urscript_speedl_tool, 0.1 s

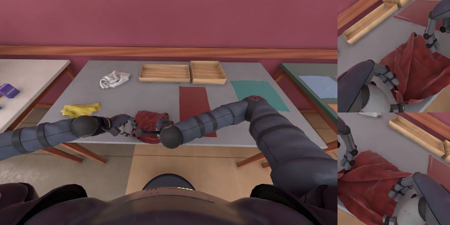R -49 520 248, -21 98 -1, -2 0 100, 34, tips 15 22 125, 23 72 126, 6 71 125, -9 40 66, -22 39 59. L -194 520 261, 20 98 -7, -33 0 -94, 34, tips 15 -22 124, 24 -71 125, 7 -71 125, -10 -41 66, -22 -39 59. Base. Head 0 54. Camera 584, 0 81 58, 100 0 0

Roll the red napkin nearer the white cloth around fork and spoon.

speedl(in_tool([0.000, 0.000, 0.000, 0.00, 0.00, 0.00]), a=5) # right
rq_move(165) # right
set_thumb([0.000, 0.000, 0.000]) # right
set_index([0.000, 0.000, 0.000]) # right
set_middle([0.000, 0.000, 0.000]) # right
set_ring([0.000, 0.000, 0.000]) # right
set_little([0.000, 0.000, 0.000]) # right
speedl(in_tool([0.000, 0.000, 0.000, 0.00, 0.00, 0.00]), a=5) # left
rq_move(166) # left
set_thumb([0.000, 0.000, 0.000]) # left
set_index([0.000, 0.000, 0.000]) # left
set_middle([0.000, 0.000, 0.000]) # left
set_ring([0.000, 0.000, 0.000]) # left
set_little([0.000, 0.000, 0.000]) # left
set_base([0.000, 0.000, 0.00])
set_head([0.00, 0.00])
